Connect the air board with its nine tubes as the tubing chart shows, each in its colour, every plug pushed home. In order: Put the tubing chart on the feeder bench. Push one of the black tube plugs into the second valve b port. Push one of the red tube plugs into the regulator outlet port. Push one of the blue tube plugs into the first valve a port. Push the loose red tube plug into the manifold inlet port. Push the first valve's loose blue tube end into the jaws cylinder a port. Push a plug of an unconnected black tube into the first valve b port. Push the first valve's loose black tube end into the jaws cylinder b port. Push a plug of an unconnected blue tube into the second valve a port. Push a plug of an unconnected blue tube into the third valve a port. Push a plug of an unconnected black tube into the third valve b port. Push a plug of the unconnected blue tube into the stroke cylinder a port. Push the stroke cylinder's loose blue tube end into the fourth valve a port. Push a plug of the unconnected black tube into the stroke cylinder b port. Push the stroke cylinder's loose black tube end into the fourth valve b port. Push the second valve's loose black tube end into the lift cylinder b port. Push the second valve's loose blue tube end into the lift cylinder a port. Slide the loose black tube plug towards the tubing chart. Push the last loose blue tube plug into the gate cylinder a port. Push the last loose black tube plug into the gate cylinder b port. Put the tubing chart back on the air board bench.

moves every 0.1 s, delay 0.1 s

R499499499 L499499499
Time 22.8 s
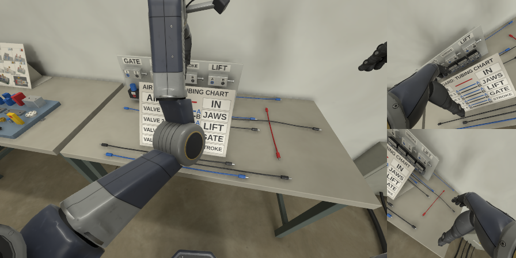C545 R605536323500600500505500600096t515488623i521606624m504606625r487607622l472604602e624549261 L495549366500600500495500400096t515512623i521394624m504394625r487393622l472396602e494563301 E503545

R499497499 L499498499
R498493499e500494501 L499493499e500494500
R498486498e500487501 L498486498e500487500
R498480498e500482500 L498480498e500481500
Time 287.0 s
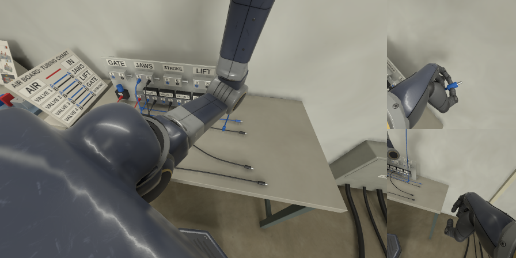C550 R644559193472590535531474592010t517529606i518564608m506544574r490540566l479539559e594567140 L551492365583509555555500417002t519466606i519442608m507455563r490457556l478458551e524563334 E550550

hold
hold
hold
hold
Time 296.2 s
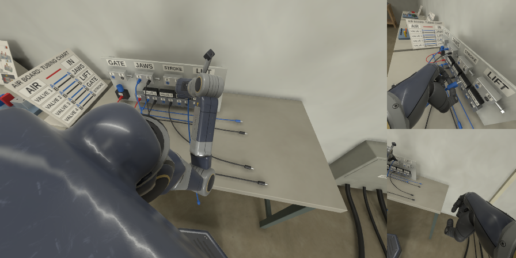C550 R644559193472590535531474592010t517529606i518564608m506544574r490540566l479539559e594568140 L497598387523572566595499468003t519466606i518442608m507454562r490457555l478458550e506623297 E550550

L461534516495496501500t501484491i502515490e481507500
L462535516495496500500t502482490i501518488
L463535516495497499500t502480488i505519487
L464537516494497499500t502479488i504520486
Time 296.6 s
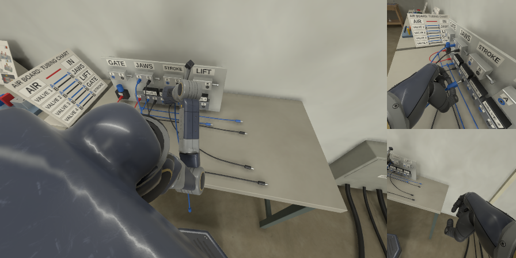C550 R644559193472590535531474592010t517529606i518564608m506544574r490540566l479539559e594568140 L482611394519576562596498473002t520466606i519443608m507455563r490457555l478458551e498625298 E550550

L464539516494497498500
L466539515494498497500t502480488
L468540515493498496500
L468540516493498496500
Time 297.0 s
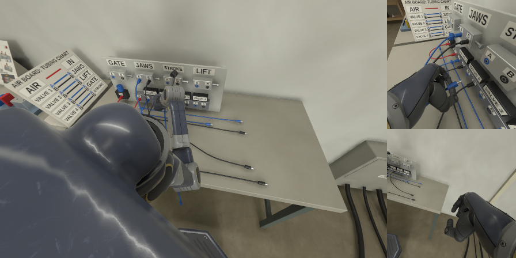C550 R645559193472590535531474592010t517529606i518564608m506544574r490540566l479539559e594568140 L465631402520582554597491478001t520465606i519443608m507455563r490457555l478458551e495626300 E550550

L469539517493498496500
L476534519494499497500
L485527521496499498500t501478487i505521485
L494519521498499499500
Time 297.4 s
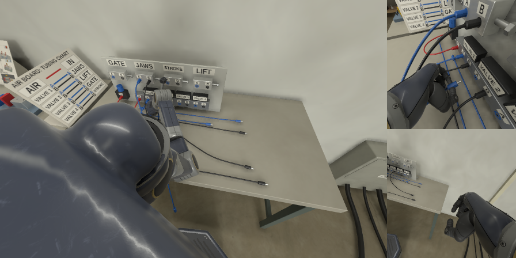C550 R645559193472590535531474592010t517529606i518564608m506544574r490540566l479539559e595567140 L454648410524586545597483481001t520465605i519443608m507455563r490457555l478458551e493622308 E550550

L501511519
L502504511
L501500503t501480488i504520487
Lt501484491i504516490m500499499l500499499
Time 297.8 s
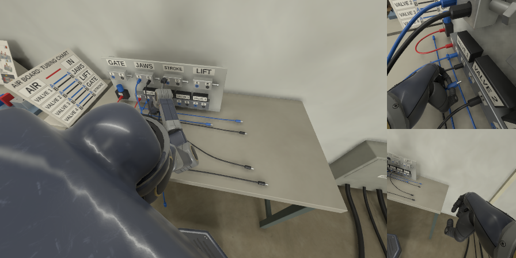C550 R645559193472590535531474592010t517529606i518564608m506544574r490540566l479539559e594567140 L453653416524586545597482482001t519465606i518443608m507455563r490457555l478458551e492619315 E550550

Lt500489494i502513493m500499498r500499499
Lt500490495i502511494m500499499
Ll501500500
L500500500r500501501
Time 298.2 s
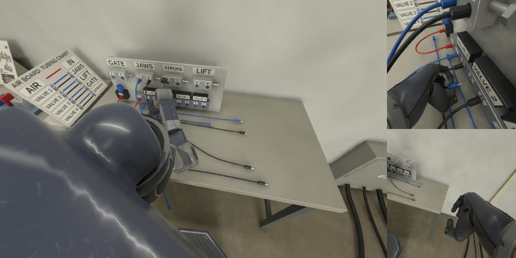C550 R644559193472590535531474592010t517529606i518564608m506544574r490540566l479539559e595568140 L454652416524586545597483482002t518466606i523443608m507454561r490456555l477457550e492619315 E550550

L500500500
hold
hold
hold
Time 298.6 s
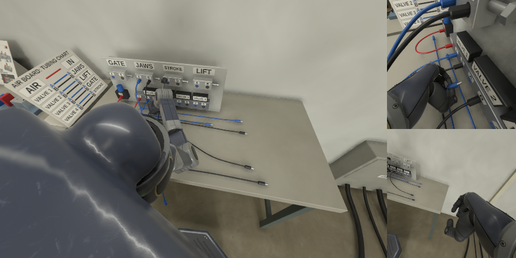C550 R645559193472590535531474592010t517529606i518564608m506544574r490540566l479539559e594567140 L454652416524586545597483482002t517466606i518442608m507454562r490457556l478458550e493619315 E550550

hold
hold
hold
hold
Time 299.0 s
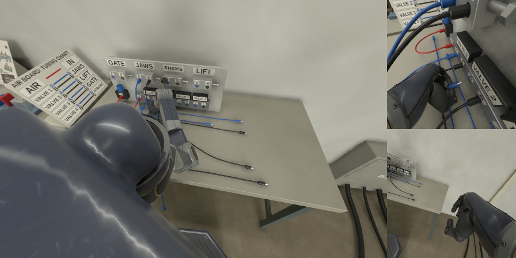C550 R645559193472590535531474592010t517529606i518564608m506544574r490540566l479539559e594567140 L454652416524586545597483482002t517466606i518442608m507454562r490457556l478458550e493619315 E550550

hold
hold
Lt502489495m500501501
hold
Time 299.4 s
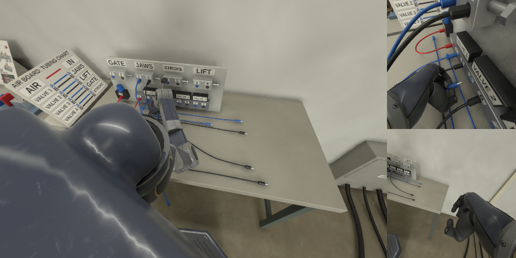C550 R645559193472590535531474592010t517529606i518564608m506544574r490540566l479539559e594567140 L454652416524586545597483482002t517466606i518442608m507454562r490457556l478458550e493619315 E550550

hold
hold
hold
hold
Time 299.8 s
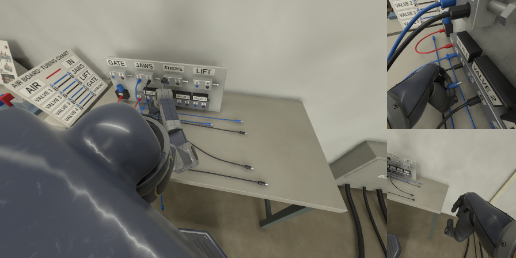C550 R645559193472590535531474592010t517529606i518564608m506544574r490540566l479539559e594567140 L454652416524586545597483482002t518466606i518442608m507455563r490457556l478458550e493619315 E550550

hold
hold
hold
hold
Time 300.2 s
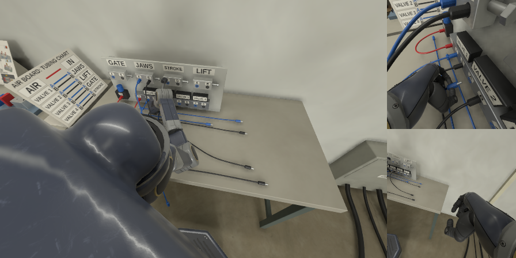C550 R645559193472590535531474592010t517529606i518564608m506544574r490540566l479539559e594567140 L454652416524586545597483482002t518466606i518442608m507455563r490457556l478458550e493619315 E550550

hold
hold
hold
hold
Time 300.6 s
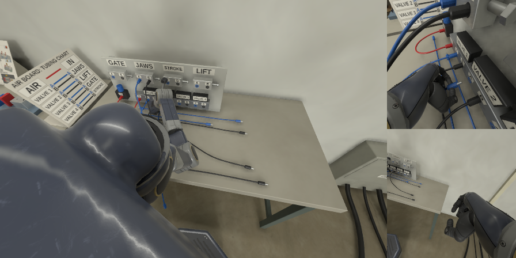C550 R645559193472590535531474592010t517529606i518564608m506544574r490540566l479539559e594567140 L454652416524586545597483482002t518466606i518442608m507455563r490457556l478458550e493619315 E550550

hold
Lt503489495
hold
hold
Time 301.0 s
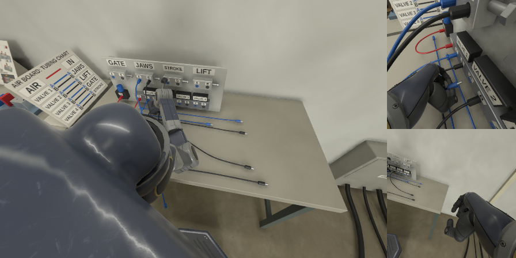C550 R645559193472590535531474592010t517529606i518564608m506544574r490540566l479539559e594567140 L454652416524586545597483482002t519466606i518442608m507455563r490457556l478458550e493619315 E550550

hold
hold
hold
hold
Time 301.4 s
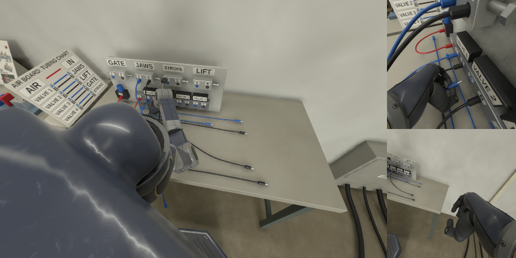C550 R645559193472590535531474592010t517529606i518564608m506544574r490540566l479539559e594567140 L454652416524586545597483482002t520466606i518442608m507455563r490457556l478458550e493619315 E550550

hold
L499500501
L500501504500501500500
L501502508500502500500
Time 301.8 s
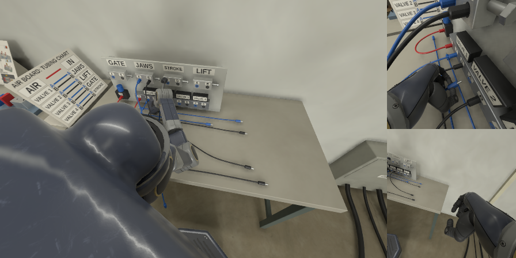C550 R645559193472590535531474592010t517529606i518564608m506544574r490540566l479539559e594567140 L454652417524586545597483482002t520466606i518442608m507455563r490457556l478458550e493619315 E550550

L502503510500503500500
L501502509500503500500
L500501506
L500500504t499489495
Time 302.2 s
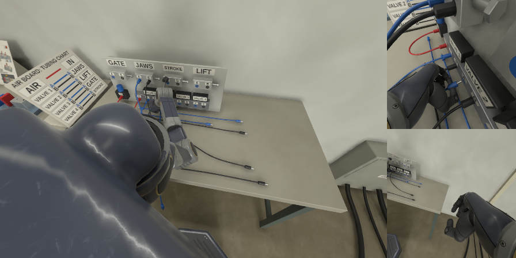C550 R645559193472590535531474592010t517529606i518564608m506544574r490540566l479539559e594567140 L455653420525586544596483478002t520466606i518442608m507455563r490457556l478458550e492617318 E550550

L500499503t499488494i502512493l500501501
L500499504t500486493i503514492
L500500504
L500499503t501489495i503511494
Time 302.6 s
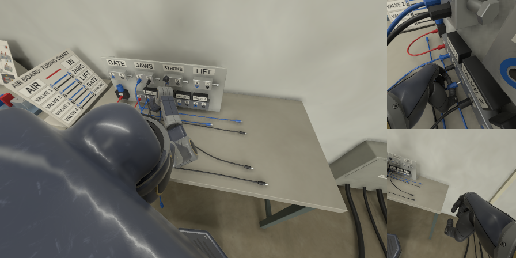C550 R645559193472590535531474592010t517529606i518564608m506544574r490540566l479539559e594568140 L455653422525586544596483478002t518466606i518442608m507455563r490457556l478459551e492616319 E550550

L500497503t501487494i503514492
L501495504t501485492i503516490
L501494505t501483490i501518488
L501495504t502481489i504519487
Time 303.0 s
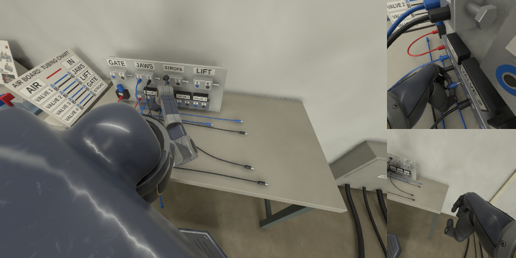C550 R645559193472590535531474592010t517529606i518564608m506544574r490540566l479539559e595568140 L455653423525586544596483479002t518465606i519442608m507455563r490457556l478459551e492616320 E550550

L501496503t503479487i505521485
Lt503478486i505522484
hold
hold
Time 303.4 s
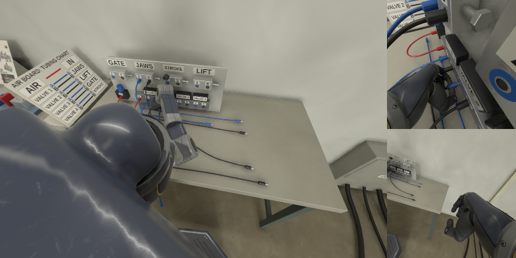C550 R645559193472590535531474592010t517529606i518564608m506544574r490540566l479539559e595567140 L456652423525587543596483478001t518465606i518442608m507455563r490457556l478459551e492615321 E550550

hold
hold
L501497503501500500500
L501497506
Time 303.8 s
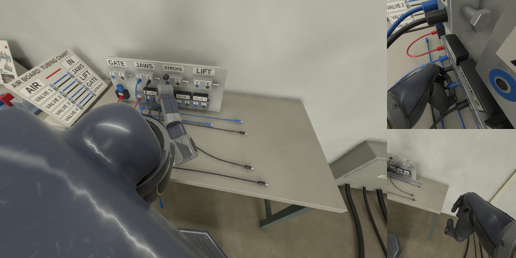C550 R645559193472590535531474592010t517529606i518564608m506544574r490540566l479539559e595567140 L456652423525587543596483478001t518465606i518442608m507455563r490457556l478459551e492615321 E550550

L502496508
L503496510
L503496511
L503496511
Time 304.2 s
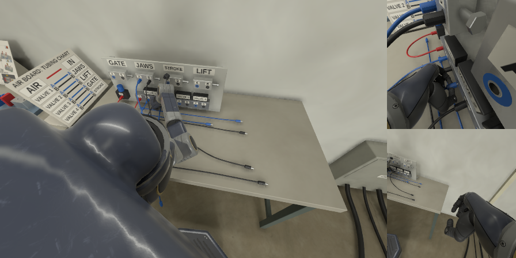C550 R645559193472589535531474592010t517529606i518564608m506544574r490540566l479539559e595568141 L456652425525587543596483479001t517465606i518442608m507455563r490457556l478459551e492614323 E550550

L502496510
hold
L502497508
L503498508
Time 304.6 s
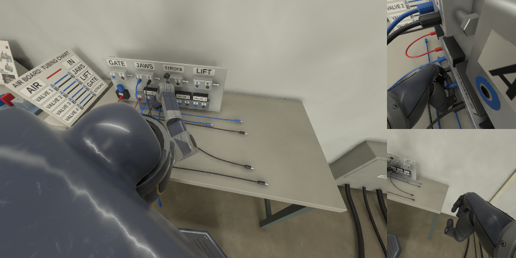C550 R645559193472589535531474592010t517529606i518564608m506544574r490540566l479539559e595568141 L456652426525587543596483479001t516465605i518442608m507455563r490457556l478459551e492613324 E550550

L503498509
L504497509501501499500
L503496509
L502496508
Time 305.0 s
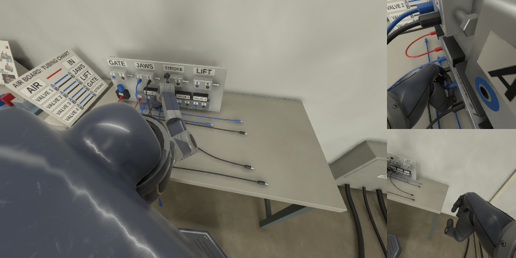C550 R645559193472589535531474592010t517529606i518564608m506544574r490540566l479539559e595568141 L456652427525587543596483480001t516464605i518442608m507455563r490457556l478459551e492613324 E550550

L500497504
L498498499
L498499499501501500500
hold
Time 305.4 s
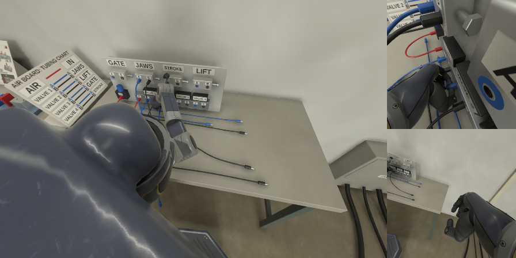C550 R645559193472590535531474592010t517529606i518564608m506544574r490540566l479539559e595567140 L456652425525586544596483479001t516465606i518442608m507455563r490457556l478459551e492614322 E550550

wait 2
Lt503483490i504518489
Lt501494497i501507497
Lt500501500i500499500
L499499500t500502500i500498500
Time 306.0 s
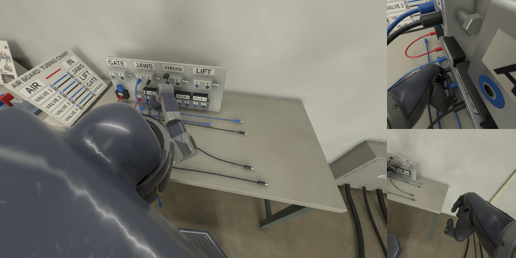C550 R644559193472590535531474592010t517529606i518564608m506544574r490540566l479539559e594568140 L455652425525586544596483479002t517465606i518442609m507455563r490457556l478459551e492614322 E550550

Lt500503500i500497499
Lt500504500i500497499
Lt500506501i499494499m500501505r500502504l501501504
Lt501502500m500501506r500501504l501501503
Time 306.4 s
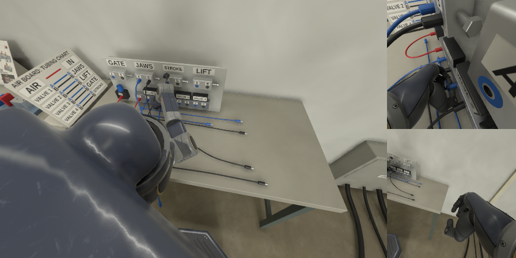C550 R644559193472590535531474592010t517529606i518564608m506544574r490540566l479539559e594568140 L456651425525586544596483479006t517469606i518439608m507455563r490457556l478459551e492614322 E550550

Li499495500m500500506r500502507l501502506
Li500496500m499500506l500500503
Li499496500m499500505r500500503l500500503
Lm500501504r500500502l500500502
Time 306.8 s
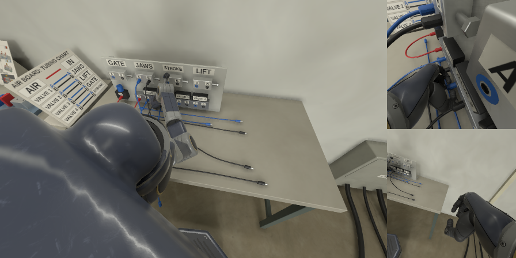C550 R644559193472590535531474592010t517529606i518564608m506544574r490540566l479539559e594568140 L456651426525586544596483478010t517471606i518436607m507456570r490459563l478461556e491614322 E550550

L497500499m500500502r500500502
L494492494
L493482489500501499500i500498501m500500501r500500502l501500501
L501475486500505500500i500501500
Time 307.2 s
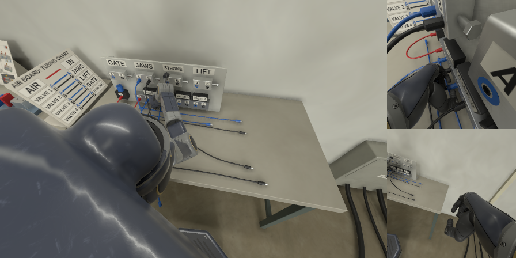C550 R644559193472590535531474592010t517529606i518564608m506544574r490540566l479539559e594568140 L455649424525586544596483479011t517471606i517433607m506456574r490459565l478461558e492614322 E550550

L511474484500510501500i500503500
L519480486501515502500
L522488488501517502500
L525490489501518502500i500501500
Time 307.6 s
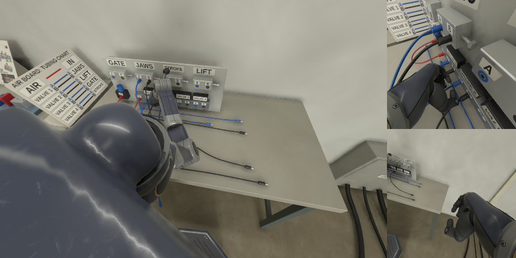C550 R644559193472590535531474592010t517529606i518564608m506544574r490540566l479539559e595567140 L459639418530586541592485465010t518471606i517435608m506457574r490459566l479460559e493617317 E550550

L525490490501518502500
L526490490501518502500
L525489490501518502500
L525490490501518502500
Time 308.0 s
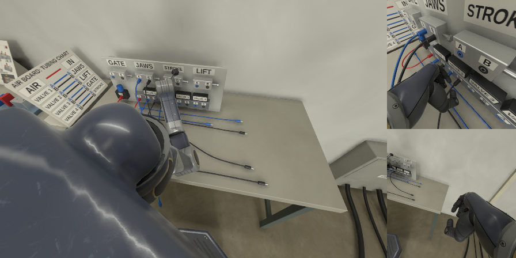C550 R645559193472590535531474592010t517529606i518564608m506544574r490540566l479539559e595567140 L471635413537587533580489441010t518470606i518435608m506457574r490459566l479460559e494621311 E550550

L525491491501518503500
L526491492501518502500
L526491492501518502500
L526491492501518502500
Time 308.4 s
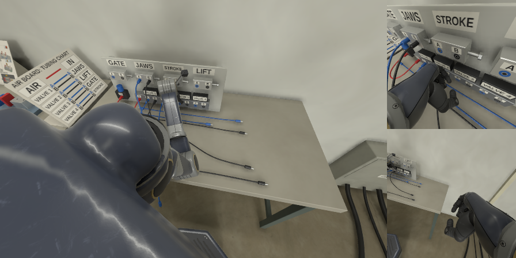C550 R644559193472590535531474592010t517529606i518564608m506544574r490540566l479539559e594567140 L484630409541588524561493421010t518471606i518435608m506457574r490459566l479460559e494622309 E550550

L526490492501518502500
L526489492501518502500
L526490492501518502500
L525493491501518502500
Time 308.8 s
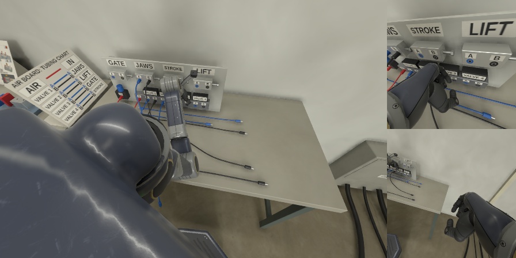C550 R644559193472590535531474592010t517529606i518564608m506544574r490540566l479539559e594567140 L496626405543589514537497407010t518471606i518435608m506457574r490459566l479460559e494622309 E550550

L524497491500518502500
L522503492501517502500
L521510492501517502500
L519522492501518502500
